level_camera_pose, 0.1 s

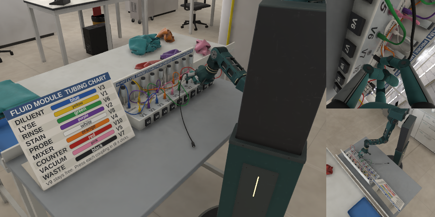R 132 638 1281, -66 52 55, -36 -85 37, 15, tips 0 30 107, 6 4 148, -9 5 150. Base. Camera 1625, 0 54 84, 100 0 0
R533659570434552555464415537015t500500500i500500500m500500500 B500500500

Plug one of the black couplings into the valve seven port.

R533661572434552555464415538011t500500499i487492490m512494493
